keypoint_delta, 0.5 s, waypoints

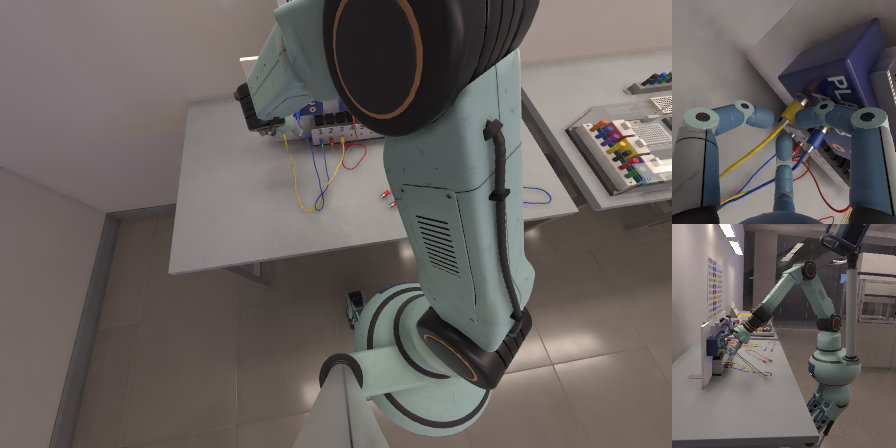R -158 500 523, -7 76 65, 86 -28 43, 24, tips 0 -20 133, 18 11 132, -17 10 133. Base. Head -9 68. Camera 661, 0 93 37, 100 0 0

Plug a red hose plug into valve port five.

R503479484504500501496502497t500500500i500500500m500500500 B500500500
